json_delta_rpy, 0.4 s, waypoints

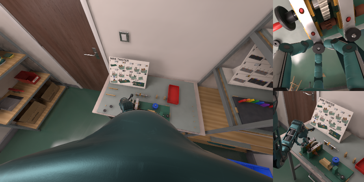R 356 111 127, 0 0 -100, -87 -49 0, 29, tips 0 -22 152, 19 11 152, -21 12 152. Base. Camera 96 4 912, 50 3 -87, 7 -100 0

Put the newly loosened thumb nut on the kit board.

{"arm": {"position": {"x": 0.3, "y": -0.4, "z": 1.6}, "rotation": {"roll": 0.0, "pitch": 0.0, "yaw": 3.8}, "grip": 0.06, "thumb": {"thumb_x": 0.0, "thumb_y": 14.5, "thumb_z": -6.0}, "index": {"index_x": -16.6, "index_y": -9.7, "index_z": -8.6}, "middle": {"middle_x": 15.7, "middle_y": -9.2, "middle_z": -7.6}}, "base": {"forward": -0.1, "left": 0.0, "turn_left": 0.0}}
